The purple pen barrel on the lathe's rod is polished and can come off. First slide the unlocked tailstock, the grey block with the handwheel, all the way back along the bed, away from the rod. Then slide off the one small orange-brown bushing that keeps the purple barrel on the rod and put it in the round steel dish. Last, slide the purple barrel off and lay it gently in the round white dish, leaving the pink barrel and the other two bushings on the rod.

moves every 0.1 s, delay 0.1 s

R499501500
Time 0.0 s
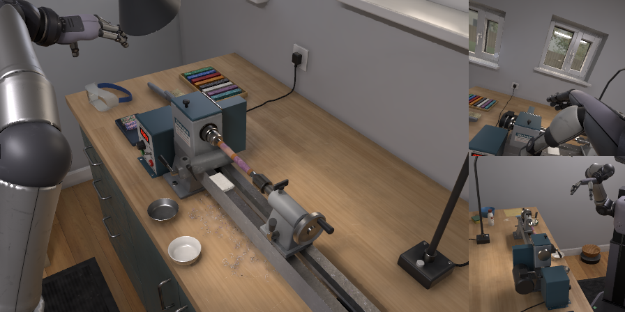C537 R433581451508578562593472523081t513490603i518589604m503590605r489590602e438579352

R502503498
R505507495499500499500t500501500i500499500m500499500r500499500
R513513488497500498500t500504501i500498501
R521520481496499497500t500508502i500495501m500497500r500498500e526505486
R531527474494499496500t500501500i500499500m500498500e542513484
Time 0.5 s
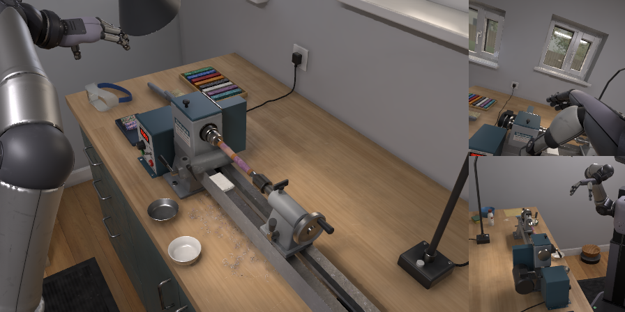C537 R434582450508578562593471524081t513491604i518588605m503589605r489589602e440579351

R539532470493498495500t500500501i500499500m500497500r500498500e554524484
R545535467492498494500i500501500e559532485
R548536466491498494500i500499500m500499500e556536481
R550534465491499494500t500504501i500497501r500498500e549536477
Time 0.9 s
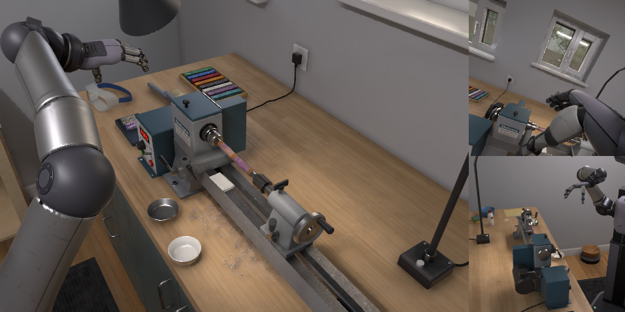C537 R446592440512582556591468528081t513493604i518586605m503586605r490587602e456585345

R551534466491499494500t500509502i500494501m500498500r500497500e544538476
R553532467491499494500t500499500i500499500m500499500e539539473
R553532468491498494500t500506501i500494500m500496500r500497500e537543474
R554531468491499494500t500498499i500500499e532545474
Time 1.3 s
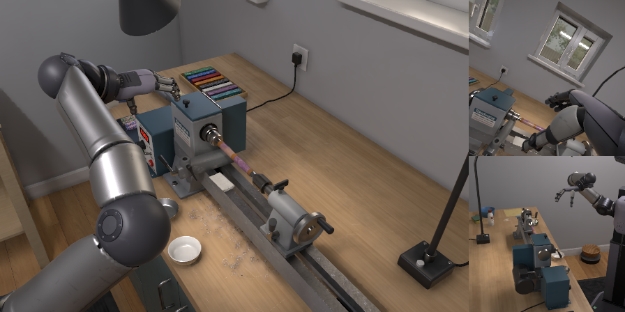C537 R463603429516586548588465532072t513499606i518581606m503585605r490584602e472598337

R555530469491499493500t500506501i500497501r500497500e528547474
R556530470491499493500t500499499i500501500m500498500e523548475
R556529470491498493500t500503500i500496500m500498500r500497500e520551476
R556528470491498494500t500510501i500492500m500496500
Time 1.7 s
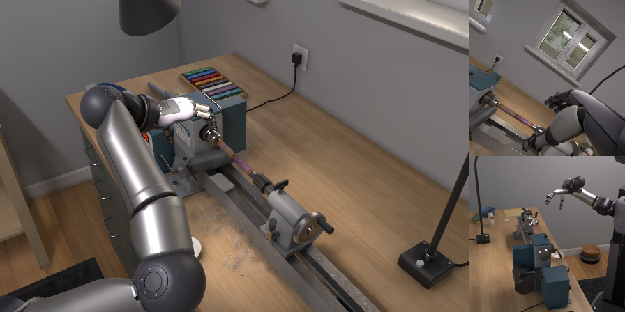C537 R484614417523589539584462538068t513500606i518579606m503581605r490581602e483618326

R557527470491499494500t500499500i500501500m500499500r500498500
R558527471491499494500t500507500i500498500m500496500
R558526471491499493500t500495498i500502499m500498500r500498500
R555524474492499494500t500497498
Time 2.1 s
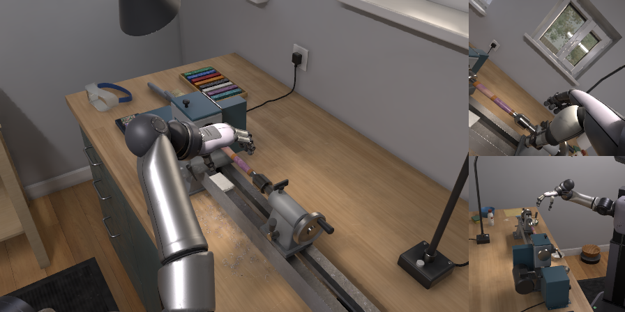C537 R503622407528591530581461544059t513505606i518576606m503578605r490579602e486633318

R549522476493499494500t500496499i500501500m500498500
R539517481494499496500m500499500
R529513486495499496500
R517507492
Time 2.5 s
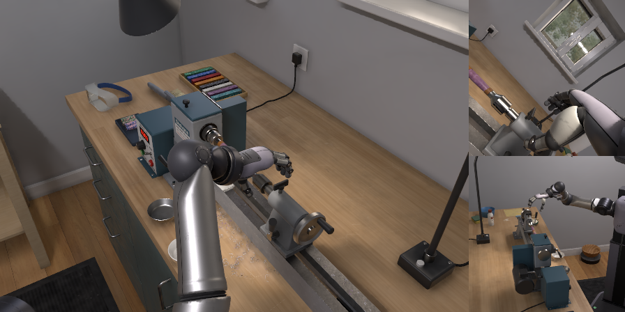C537 R517628400532591524578460548062t513501604i518577606m503576605r490578602e486640314

R508504496
R502502499
hold
hold
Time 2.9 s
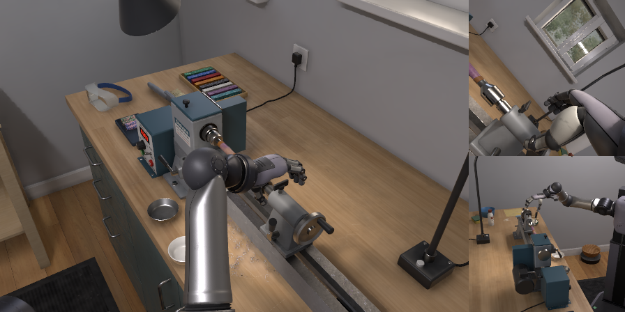C537 R522630397534591522577459549062t513502605i518576606m503576605r490578602e486643313

hold
hold
R498501501
R497501501
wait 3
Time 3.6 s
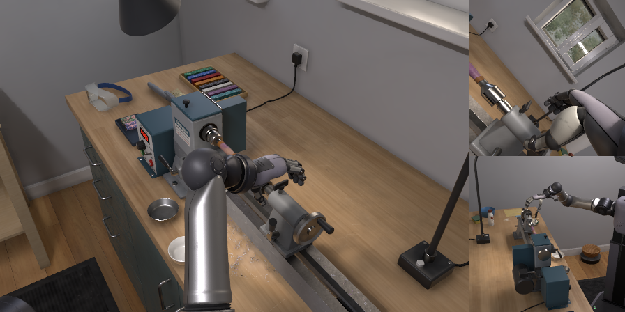C537 R522630398534591522577459549062t513502605i518576606m503576605r490578602e486643313

R501505501i500502500r500499500
R503511502t500505500i500499500m500498500r500496500
R506520504t500503500r500497500
R509527506t500504500i500497500m500496500r500495500
R511532508t500503500i500497500r500497500
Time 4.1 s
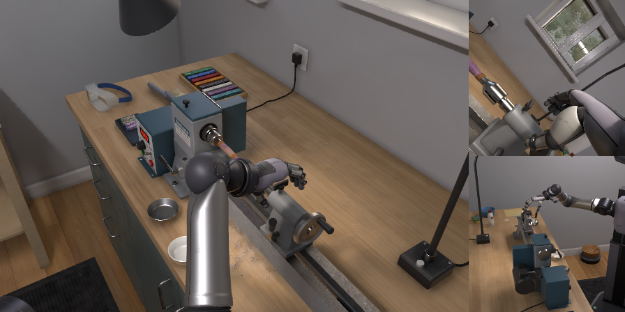C537 R523634398534591522577459549058t513504605i518576606m504575605r490575602e486644313

R511533508t500503500i500497500m500496500r500497500
R509528507i500497500m500498500
R507522505i500497500
Rt500504500i500499500m500499500
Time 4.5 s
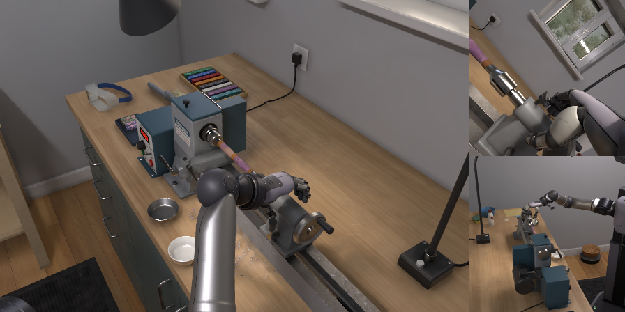C537 R527644401534591522577459549052t513507605i518572606m504571605r490571602e485647311

R501506501t500501500i500499500
Rt500505500i500498500m500498500
Rt500503500i500497500m500496500r500496500
Rt500510500i500489500m500490500r500489500
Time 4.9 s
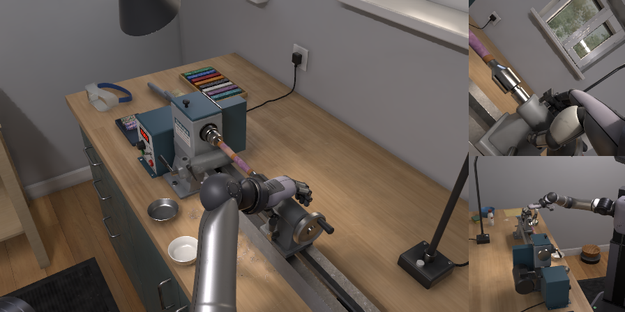C537 R528646401534591522577459549046t513511605i517570606m504569605r490571602e485647311

Rt500504500m500495500
Rt500504500i500495500m500498500r500495500
Rt500505499i500497499m500498499r500499500
Rt501517497i500491498m500495499r500498499
Rt502526493i500485497m500492498r500496499
Rt502528491i500484496m500491497
Rt502529491i499482496m500490497
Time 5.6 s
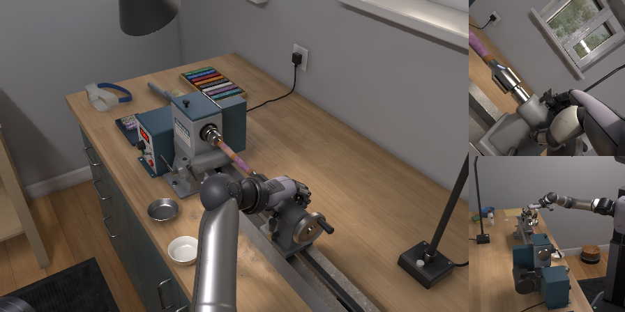C537 R528646401534591522577459549036t513516604i518564605m503565605r490565602e485647311

hold
Rm500490498
Rt502528492
Rt502526492i500483496
Rt502525493i500484497
Rt502524493i500485497m500491498
R500501498t502523494i500486497m500492498
R503501494t502522494
R508501485r500497499
R515501474t501521494
R522501463
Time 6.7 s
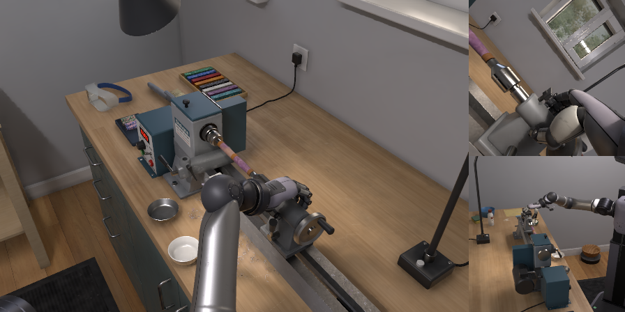C537 R529646400534591522577459550036t515516605i519564606m503564605r490565602e485648310

R527501456t499523494r500497500
R529501453t498524494i498485497m500491498
R530501452e491517484
R530501452t497525493i498484496e492512485
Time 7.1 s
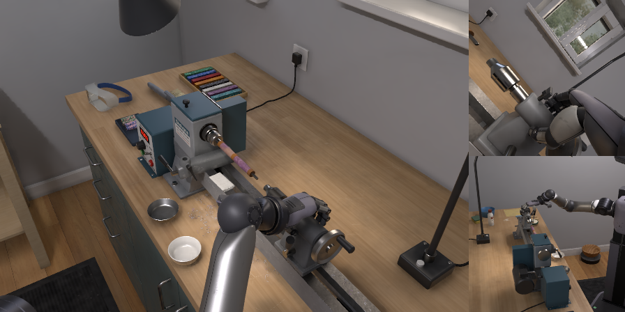C537 R536646388534591522577459550036t516516604i519564606m503564605r490565602e482656306

R530501451
R530501452
R528501455
R523501462t496524493i499485497m501491498
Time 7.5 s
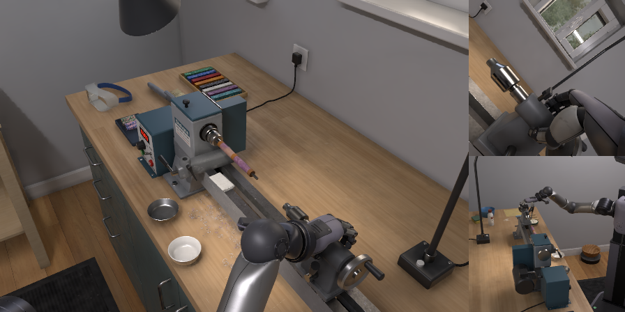C537 R545646373534591522577459550036t515515605i518564605m503564605r490564602e480660301

R517501471
R512501479
R509501484
R507501487
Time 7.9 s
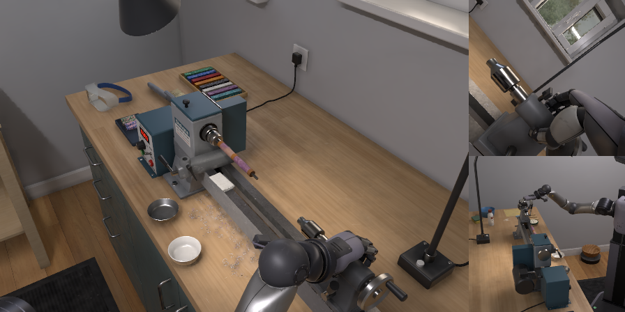C537 R551646365534591522577459549036t515515604i518564605m504564606r490564602e478662299

R506501489500501500500
R505501490
Rt496524494r501496499
hold
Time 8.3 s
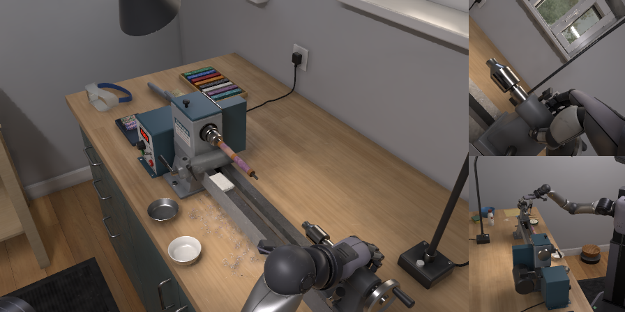C537 R552646363534591522577459549036t515515604i518564605m504564606r490564602e478662299

hold
R500501499500500500500t495523494i499486497m500492498r500497500
hold
hold
R500501498
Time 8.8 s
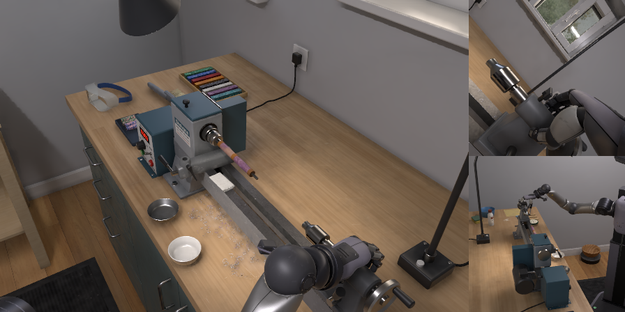C537 R552646363534591522577459549036t514515605i517564605m504564606r490564602e478662299

R499501499
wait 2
R500501499
Rt497522494i500487497
Rt497511498i500494499m500496499r500498500
Rt500499500i500501500m500501500r500501500
Rt500498500i500502500m500502500r500502500
Rt500497500i500503500m500503500r500503500
Rt500497500i500504500m500504500r500504500
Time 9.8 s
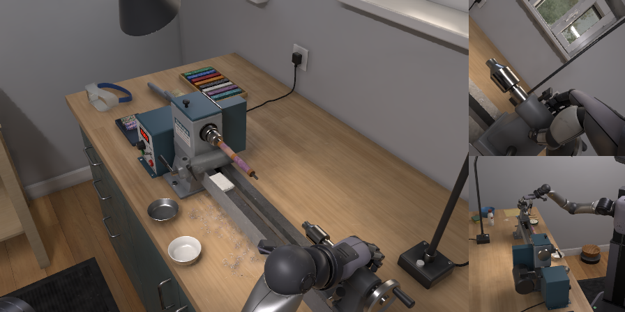C537 R552646362534591522577459549040t514513605i518566605m504566606r490566602e478662299

Rt500494500i500506500m500506500r500506500
Rt499495500i500504500m500503500r500504500
Rt499497500i500502500r500502500
hold
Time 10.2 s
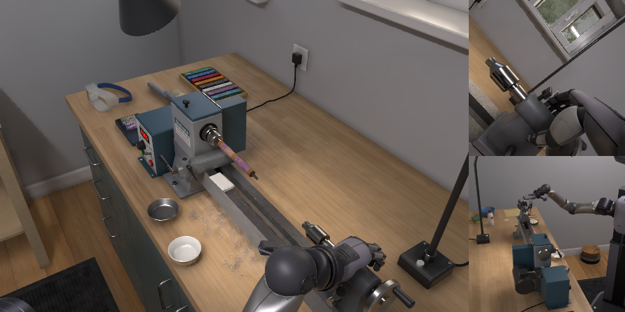C537 R552646362534591522577459549050t514508605i518571605m504571606r490571602e478662299

Rt500499500i500501500m500501500r500501500
R498498499t500496500i500504500m500504500r500504500
R498494496t500499500i500501500m500502500r500501500
R495486494500501500500t500492500i500507500m500508500r500508500
R491477494t500496500i500503500m500502500r500502500
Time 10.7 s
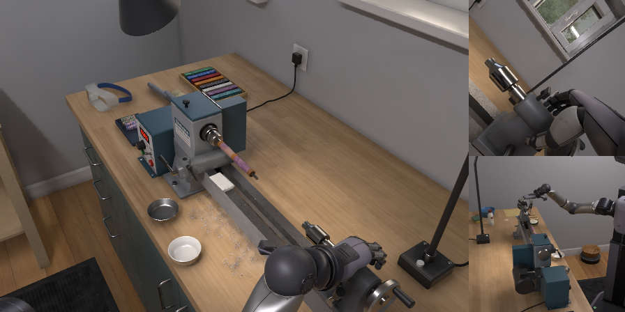C537 R552644361534591522577459549057t513505605i518574606m503574606r490574602e478662299

R487470494t500491500i500509500m500509500r500510500
R484466495i500506500m500502500r500504500
R486470495t500493500i500508500m500508500r500508500
R489477496
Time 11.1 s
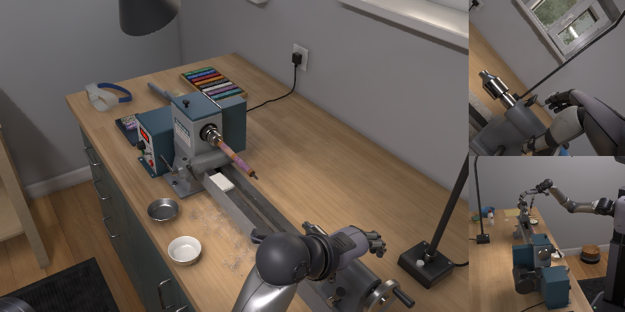C537 R549635360534591522577459548072t513496605i518583606m503580606r490582602e479660300

R493486498
Rt500499500m500502499
hold
hold
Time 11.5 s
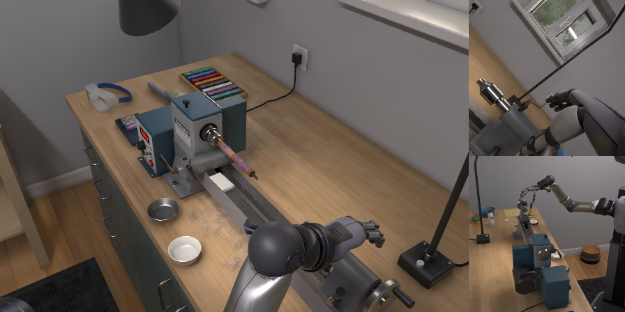C537 R546631359534591522578459548080t513493604i518586605m503585605r490586602e480657301

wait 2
Ri499500500m500493500r500498500
Rt500498499i497501499m500476494r500482499
Rt500497499i496502499m501458477r501458485
Rt500497499i496503499m502460465r502453464
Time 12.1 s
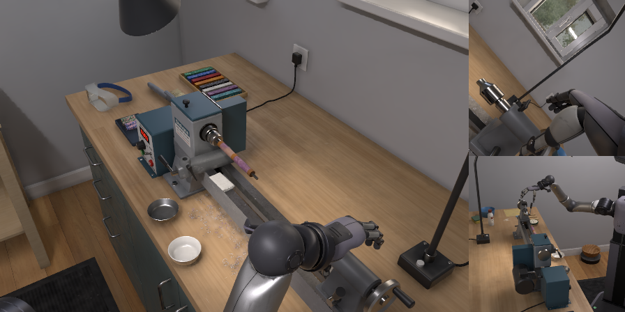C537 R546630359534591522578459548073t513492604i516586605m504570602r490575602e480657301

Rm500475466r502467459
Rm500491481r501487469
Rt500499500m501498491
Rm500499495r500499494
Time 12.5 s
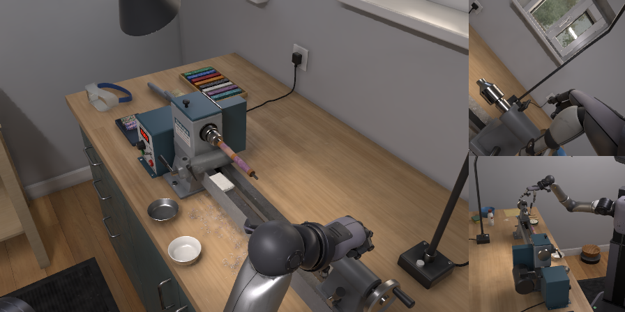C537 R546630359534591522578459548060t513490603i513588604m505537566r491533559e480657301

Rr500501496
Rm500500498
R498500501t500501500i500501500
R495500505
R491500512t500503501i500498501
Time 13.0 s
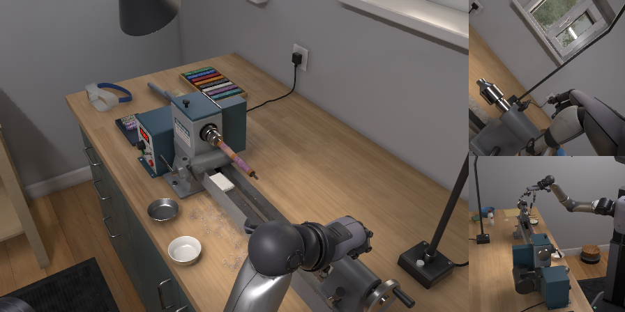C537 R546631359534591522578459548060t513490603i513588604m505537562r491534555e480657301

R484501523
R478501534t500506501i500496501
R471502546t500505501i500496501
R466502554t500508502i500494502m500500499
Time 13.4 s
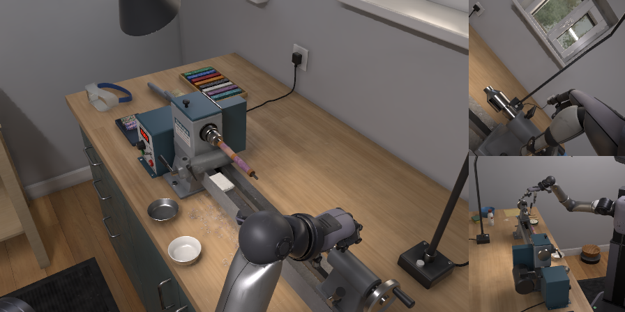C537 R542630366534591522578459548053t513494605i513583606m505537562r491534555e481655302

R464504558t500503500i500499499m500499500
R463505560t500503500i500495499m500499500
R464507561t500504500i500497500
R464508561t500508500i500494501m500500499r500500499
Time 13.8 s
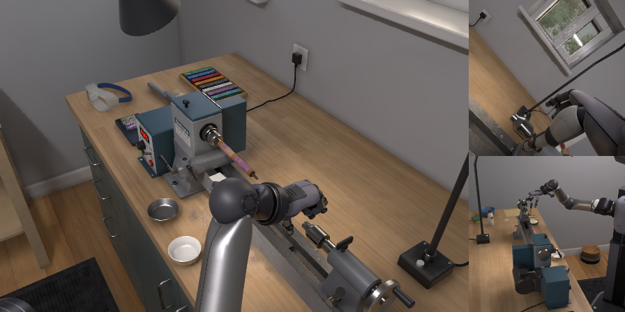C537 R531631385534591521578460548044t513499605i513577606m505536562r491534555e484648308

R464510561t500501499i500498499m500501500r500499500
R465511561t500507499i500494499
R465511561500499499500t500507499i500494499r500500501
R467512559t500503500i500498500
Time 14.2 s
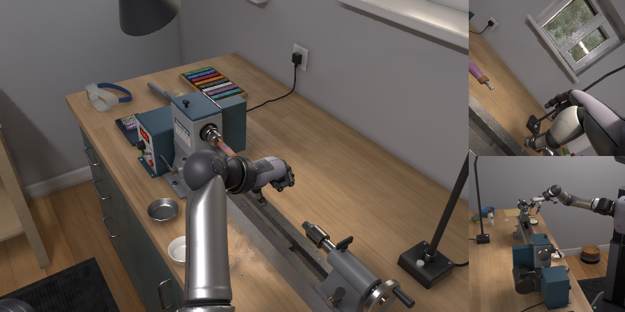C537 R521634403534591521578460548038t513504605i513573606m505537562r491534555e486640314

R470512555t500513499i500488499m500500498r500501498
R474511547t500504500i500496500m500499500r501500500
R480508536501500500500i500495500m500500501
R486506524t500501500i500497500m500500501r500500501
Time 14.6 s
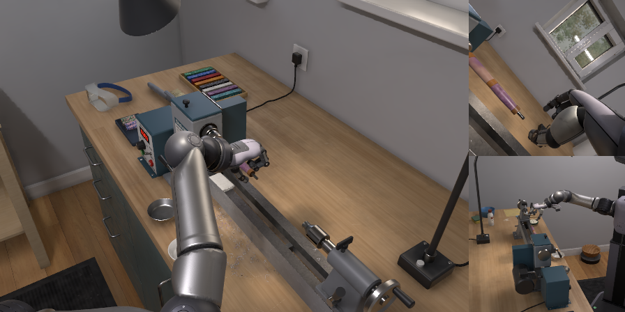C537 R511637421535591521577459549023t513515604i513563605m505537561r492534554e486629327

Rt500507499i500491499m500500499r500500499
R496502505t500502500i499500500m501500500r499500500
Rm500500501
Rm500500501r500500501
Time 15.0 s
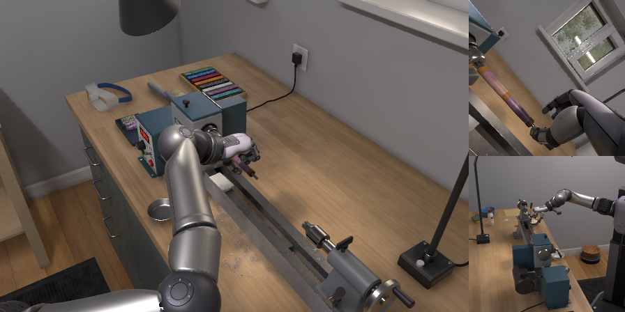C537 R508639427535591522577459548018t513518604i513560605m506536562r492534555e485626332

hold
Rt500501500i500499500
R500502501t500501500
R501505501
R503511503t500503500i500497500
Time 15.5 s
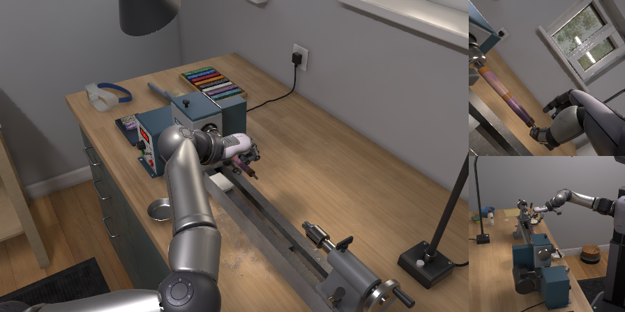C537 R508639427535591522577459549020t513517604i512562605m505536562r492534556e485626332

R505516504t500507499i501493499m500500498r500500498
R506518505t500501500i500498500m500501500r500499500
R506516504t500505499i501494499m500500499r500500499
R504511503t500499500i500501500m500500501r500500501
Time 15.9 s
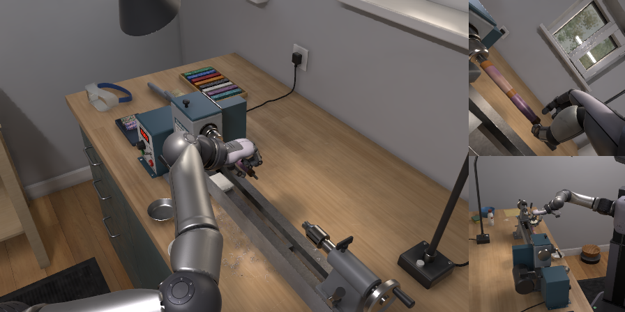C537 R510644429535591522577459549014t513521604i513558605m505537562r492534555e485627333

Rt500504499i500496499m500500499r500501500
Rt500499501i500502501m500500501r500500501
R499502500t500498501
Rt500502501i500497501
Rt500505500i500495500
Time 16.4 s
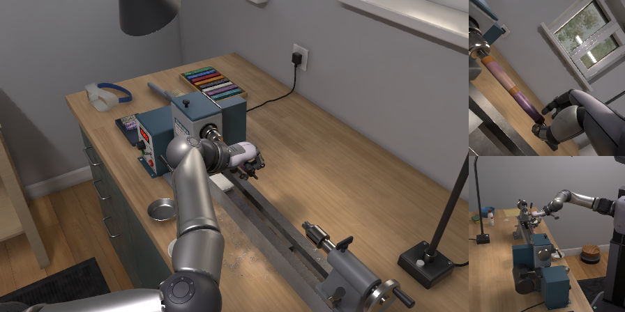C537 R511646429535591522577459549014t513521605i513558606m505536562r492534556e486627333

Ri500494500
Rt500505500i500495500
Rt500502499i500496499
Rt500506498i500494497m500500498r500500498
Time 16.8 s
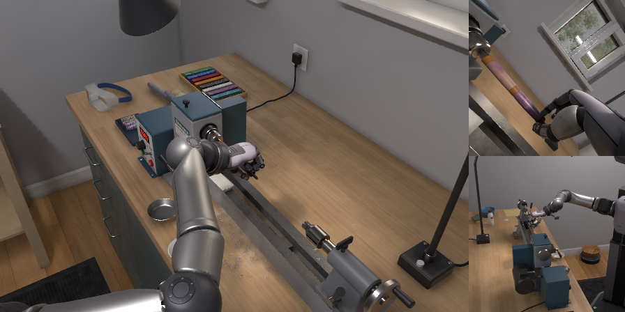C537 R511646429535591522577459549007t513525605i513552606m505537562r492534556e486627333

Rm500500497
R499500500t500508498i501494498r500500497
Rm500500497
Rm500500497r500500498
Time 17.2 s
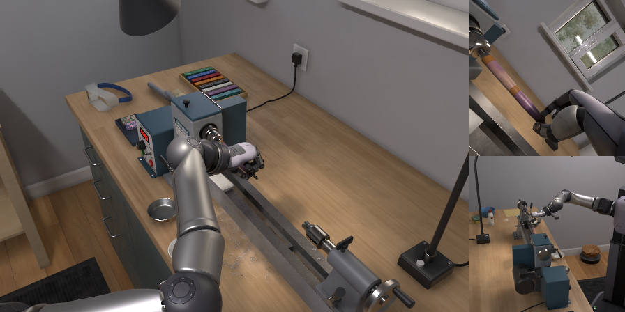C537 R511646429535591522577459549005t513526604i513550604m505537560r492534554e486627333

Ri501494499r500500498
Rm500500497r500500498
hold
Rr500501498
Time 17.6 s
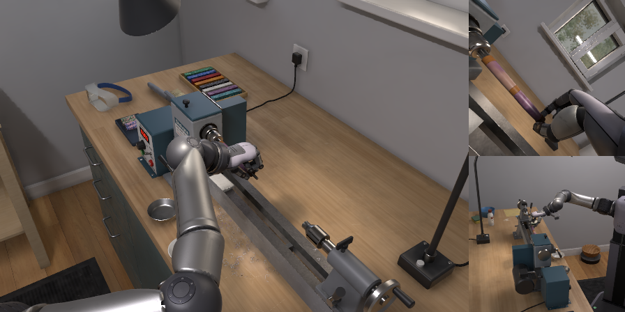C537 R511646429535591522577459549005t513526604i513550605m506537556r492534551e486627333

R500500499
R502500495
R505500491
R508500486
R510501482
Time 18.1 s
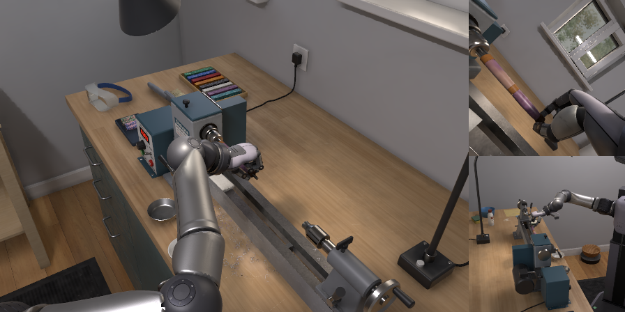C537 R511646428535591522577459549005t513526604i513550605m506537556r492535549e486628332

R511501480
R512500480
R512500479
R510501480
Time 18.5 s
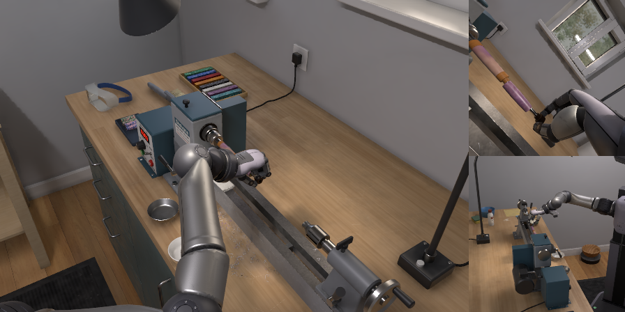C537 R515646422535591522577459548005t512526604i513550605m506537556r492535549e487631326

R502502484500499500500
R490502489
R474504498500496500500
R459505506499494500500
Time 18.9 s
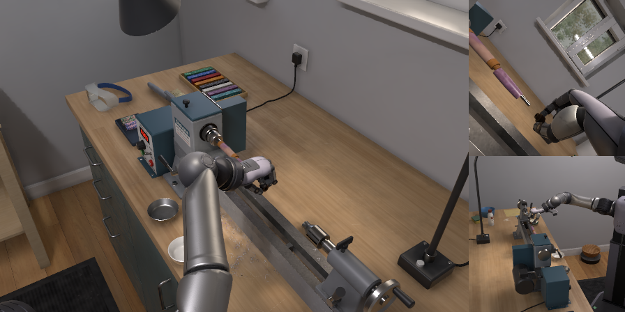C537 R517646416535591523577459549005t512526604i513550605m506537556r492535549e487635321

R446506512499491500500
R437507515499489501500
R432508516499488501500t502507498r500501499
R431508516499488501500
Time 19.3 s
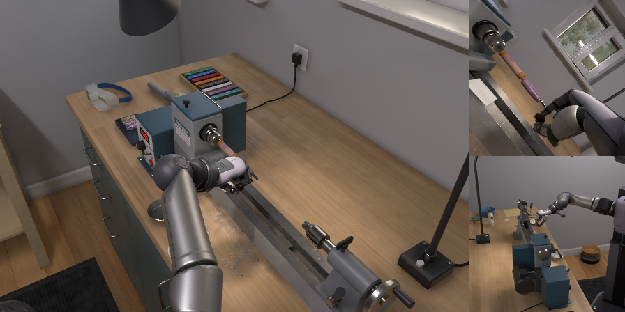C537 R502647419533591525572459556005t512526604i513550605m506537556r492535549e487634322

R431511517499488501500
R433515519499488501500
R437522522499489502500e494483534
R441529525498490502500
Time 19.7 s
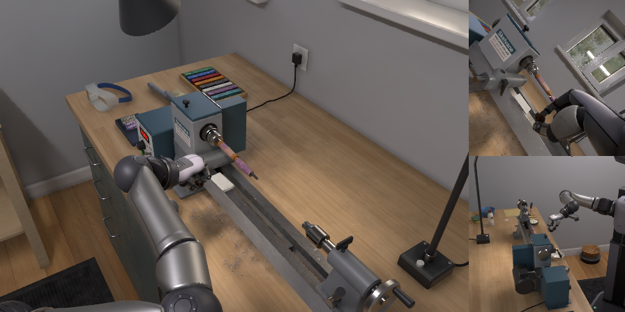C537 R480651425528592528564460565005t513526604i513550606m506537556r492536548e486629329

R448538529497491503500
R456545531496493503500
R465551533496494504500
R473555533495494504500
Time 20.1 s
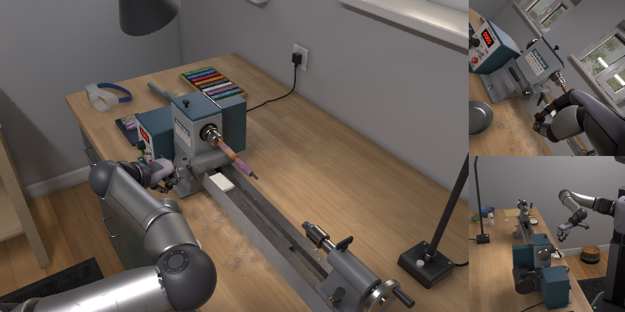C537 R461663435523593528558464573005t513526604i513550606m506537556r492536548e482624347

R480555532496494504500
R486553529496494503500e487512533
R491548526497495503500e489514527
R495542522497496502500e490514523
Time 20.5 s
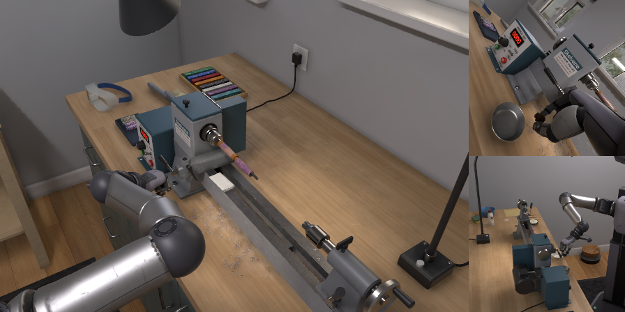C537 R454679445518595524555470578005t513526604i513550606m506537556r492536548e478625357

R498532517498497502500
R500523511
R501513506
hold
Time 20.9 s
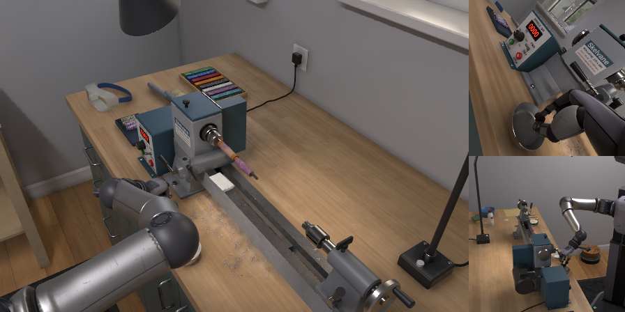C537 R453690451514596522553474581005t513526604i513550606m506537556r492536548e475629363

R500503501
hold
R499501500
hold
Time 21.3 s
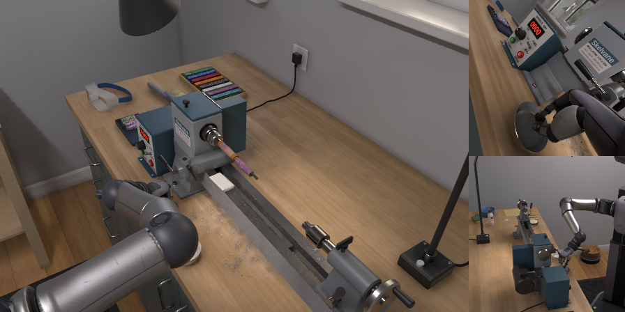C537 R453692452514596522552474581005t513526604i513550606m506537556r492536548e475630364

R499502500
R499504500t500507499
R499507500
R499508500
R500508500
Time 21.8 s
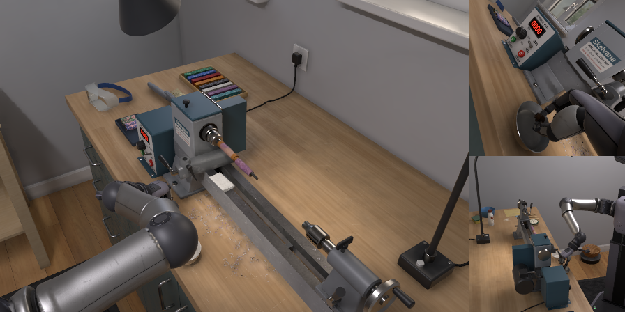C537 R453694452514596522553474581005t513526605i513550606m506537556r492536548e475631364

R500507501
R500508501
R500508501
R500508501
